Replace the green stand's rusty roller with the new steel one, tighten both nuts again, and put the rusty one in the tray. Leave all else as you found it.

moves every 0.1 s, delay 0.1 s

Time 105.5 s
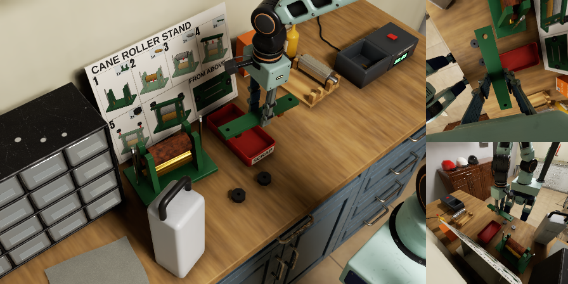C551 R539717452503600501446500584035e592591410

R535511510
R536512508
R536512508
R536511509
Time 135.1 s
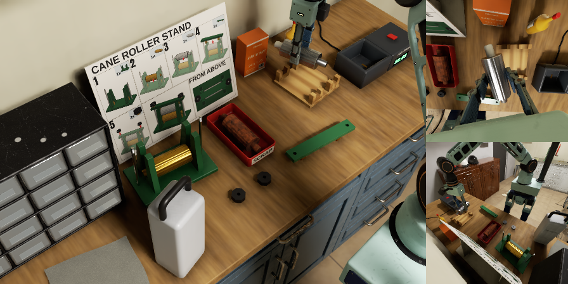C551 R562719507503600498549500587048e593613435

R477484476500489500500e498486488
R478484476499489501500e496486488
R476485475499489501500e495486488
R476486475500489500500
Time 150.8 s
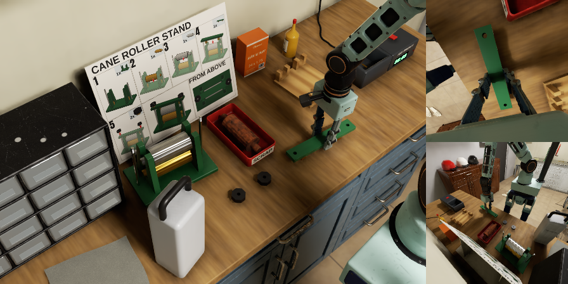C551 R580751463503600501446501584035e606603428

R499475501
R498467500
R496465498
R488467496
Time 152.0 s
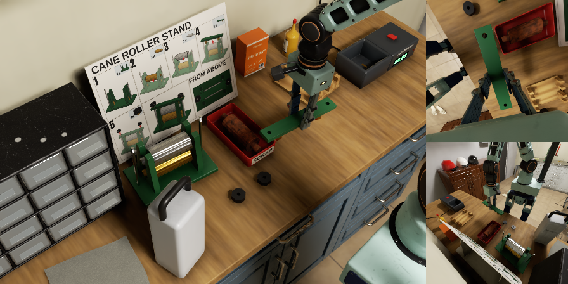C551 R554723456503600501446501584035e599591412

R467485491
R467485491
R467485491
R467484491
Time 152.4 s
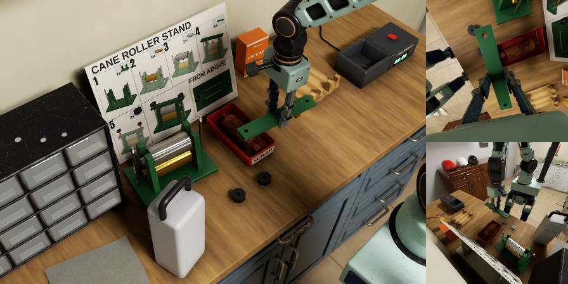C551 R541718452503600501446501584035e593591410

R468485491
R468485491
R468485491
R467485490
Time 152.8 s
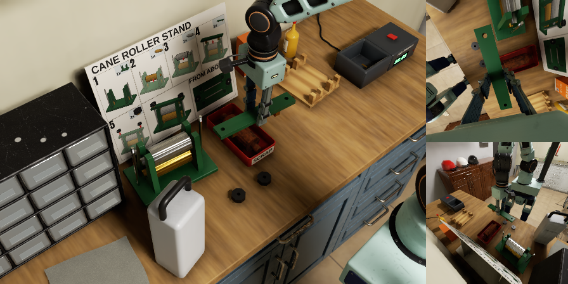C551 R525711448503600501446501584035e587592410

R466486490
R466489491
R466491492
R465494494
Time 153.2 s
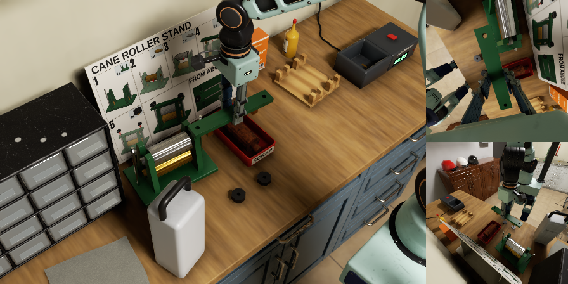C551 R511707444504600501446501584035e579595410

R464497495
R464499496
R464500497e478517508
R464499497
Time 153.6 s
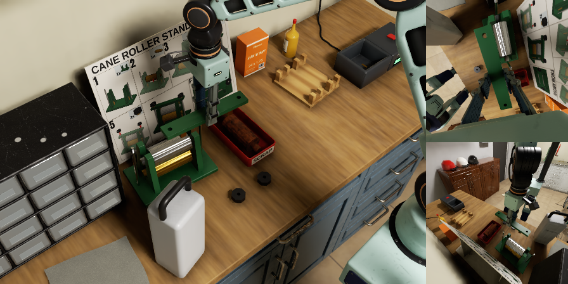C551 R495707442504600501446501584035e569601413

R463499498
R465503498
R470510498
R482516499
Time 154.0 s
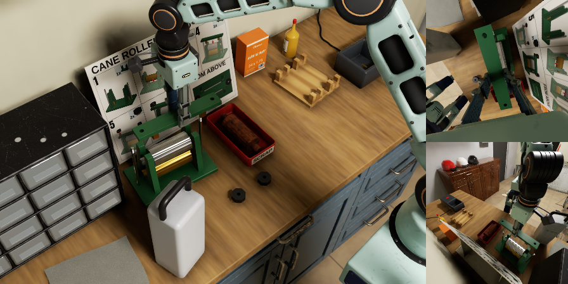C551 R480709441504600501446501584035e558611415

R493519499
R499517500
R500511500
R500506500
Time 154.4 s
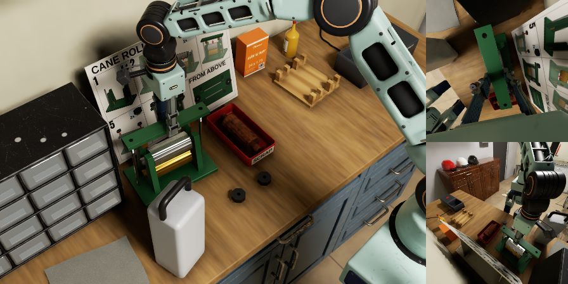C551 R478717441503600501446501584035e555614416

R500502500
R501500500
hold
hold
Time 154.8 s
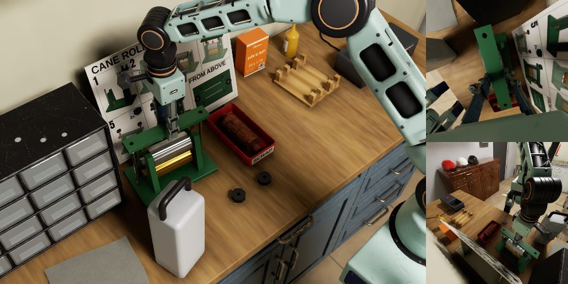C551 R478718441503600501446501584035e555615416

hold
hold
hold
R500497499
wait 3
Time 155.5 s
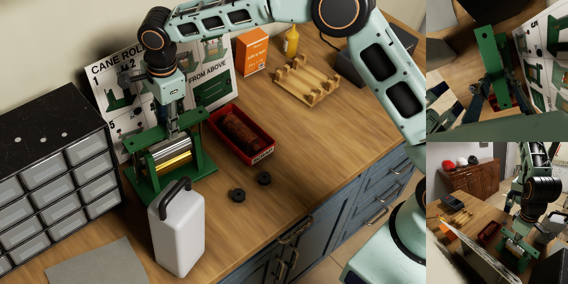C551 R478718441503600501446501584035e555615416

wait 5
R500499500
hold
R500500500
R500501500
R500502500
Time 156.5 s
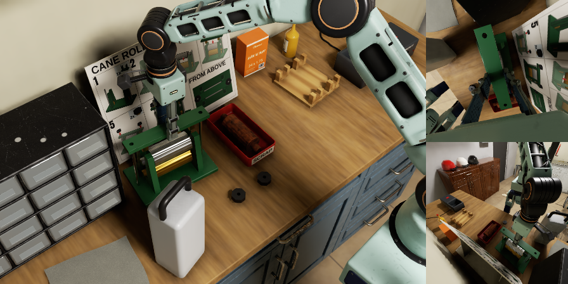C551 R478719441503600501446501584035e554615416

R500502499
R500501499
R500501500
hold
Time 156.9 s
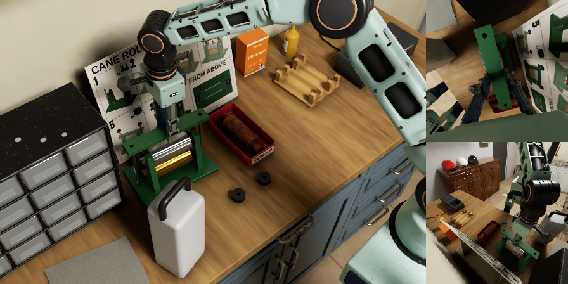C551 R478720441503600501446501584035e554616417

R501499500
hold
hold
R500499500
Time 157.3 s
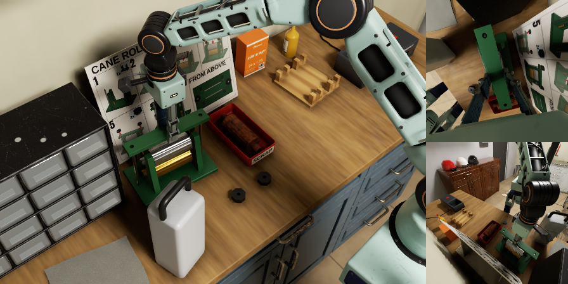C551 R478721441503600501446501584035e554616417

R500500500
R500501499
R500502499
R500504500
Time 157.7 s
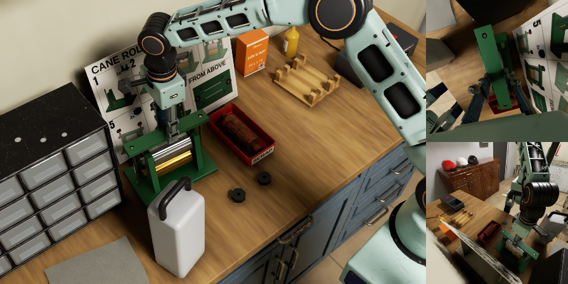C551 R478722441503600501446501584035e554616417

R501505500
R500505500
R500504500
R500503500
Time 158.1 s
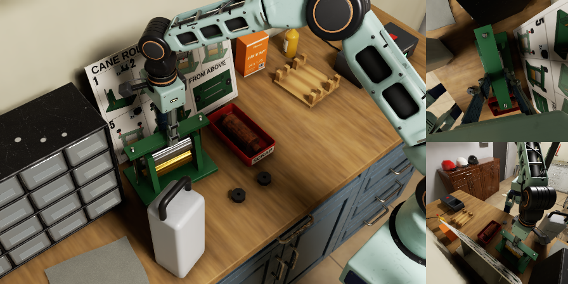C551 R478725441503600501446501584035e553618417

R500503499
R501502499
hold
R501500500
hold
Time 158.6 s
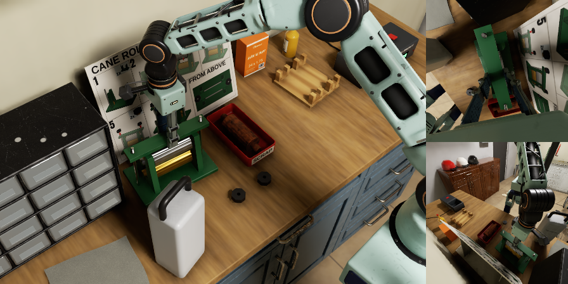C551 R478726441503600501446501584035e553618417

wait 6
R500502500500500500517
hold
hold
hold
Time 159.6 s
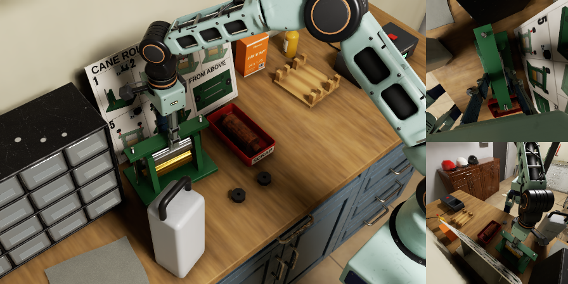C551 R478727441503600501446501584052e552618418

hold
hold
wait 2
R500494500
R500488501
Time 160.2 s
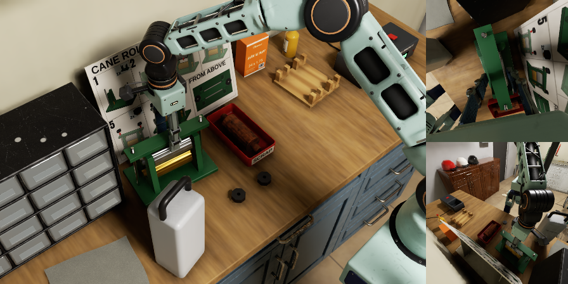C551 R478726441503600501446501584052e553618417

R500481501
R502477501500499500500
R509473500500496500500
R518475498500492500500
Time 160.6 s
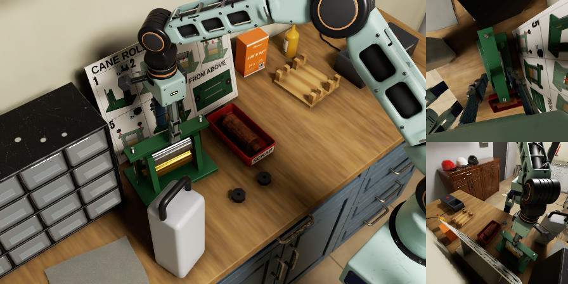C551 R480715441503600502443500582052e556613416

R528486495500489500500
R535498493500487500500
R537504492500487500500
R538506493500487499500e528484501
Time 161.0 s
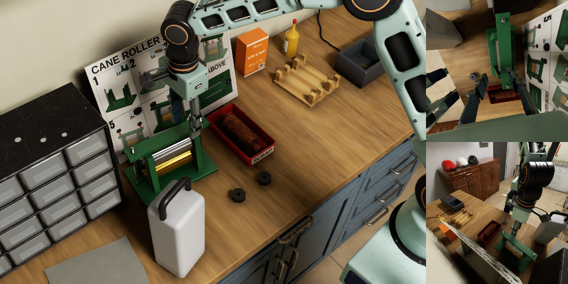C551 R493714439502600503430499571052e567603415

R538508494499486499500
R537510495499486499500
R535515495500486500500
R533520496500486500500
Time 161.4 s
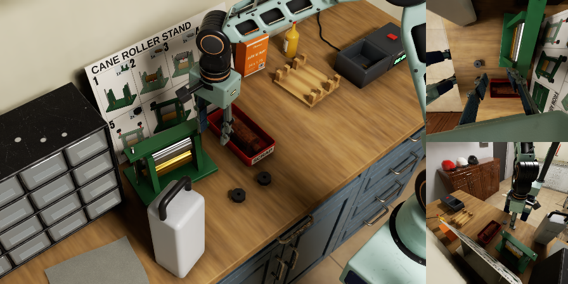C551 R508718437501600503417499555052e578598415

R534523498499487499500
R533523499499487499500
R533522497500486500500
R532521496500486500500
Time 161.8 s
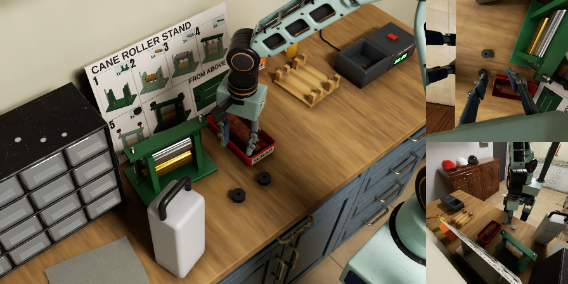C551 R524729436501600503406500534052e585597417

R532521496500487500500
R530523497500487499500
R526526498500486499500
R521530498500487500500
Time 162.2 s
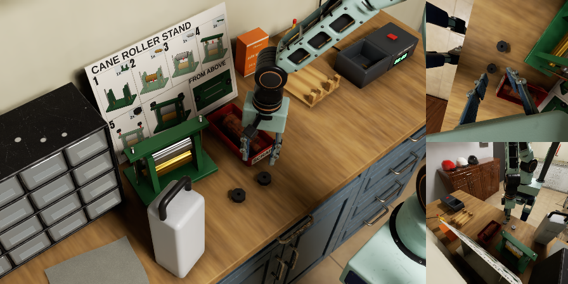C551 R535738435501600503401500517052e588598420

R512530499500492500500
R504526500500497500500
R500520500500499500500
R500514500
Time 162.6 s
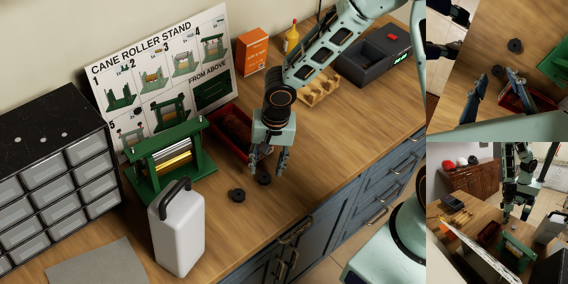C551 R538750434500600503400500509052e585604425

R500507500
R500502500
hold
hold
hold
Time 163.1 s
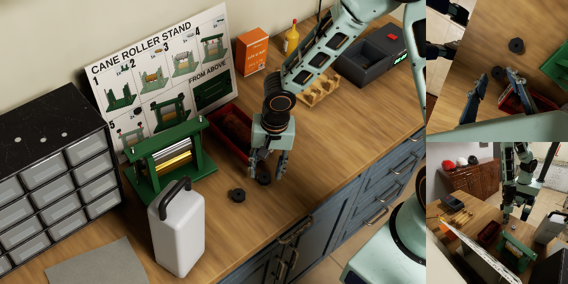C551 R538752434500600503400500509052e583605425

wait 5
R500502500
R500504501
R499505501
R499506500
